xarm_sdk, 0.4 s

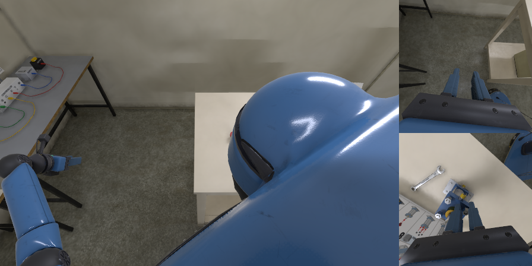R 29 -766 171, 0 0 -100, 5 100 0, 18. L 723 9 207, 31 -48 -82, -84 -54 0, 30. Base. Head -48 52. Camera 81 -56 876, 41 -46 -79, -74 -67 0
right.set_servo_cartesian([29.4, -765.5, 171.0, -180.0, -0.3, 177.3])
right.set_gripper_position(164)
left.set_servo_cartesian([722.7, 9.3, 207.1, 179.8, -34.9, -57.0])
left.set_gripper_position(275)
base.move(0.0, 0.0, 0.0)
head.move(-48.1, 52.0)

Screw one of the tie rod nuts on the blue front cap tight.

right.set_servo_cartesian([28.9, -766.3, 170.7, -180.0, -0.3, 177.4])
right.set_gripper_position(2)
left.set_servo_cartesian([722.4, 9.1, 207.3, 179.8, -34.9, -57.0])
base.move(0.1, 0.1, 0.0)
head.move(-48.0, 52.0)
